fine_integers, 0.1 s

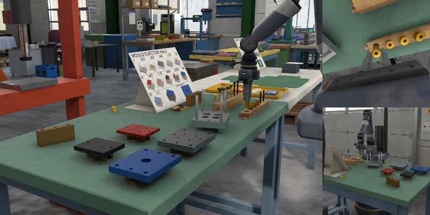R 388 77 937, -1 0 -100, -1 -100 0, 27. Base. Camera -66 1542 1252, 50 -83 -23, -86 -51 -1
38846,7738,93727,31404,-120,-104,2716,0,0,0

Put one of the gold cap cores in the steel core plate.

38861,7772,94235,31411,-120,-83,1775,-1,-9,-1
